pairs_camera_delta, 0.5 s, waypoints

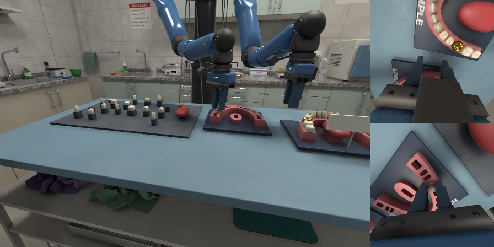R 128 -67 652, 0 92 39, -68 -28 67, 21. L 353 -71 572, 0 92 39, -22 38 -90, 41. Base. Camera 1151, 0 -92 -38

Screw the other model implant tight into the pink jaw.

R: position x=+1 y=+0 z=+0 rotation rx=+0.1 ry=-23.9 rz=-9.9 | L: position x=+1 y=+0 z=-1 | base forward=+0 left=+0 turn_left=+0.0
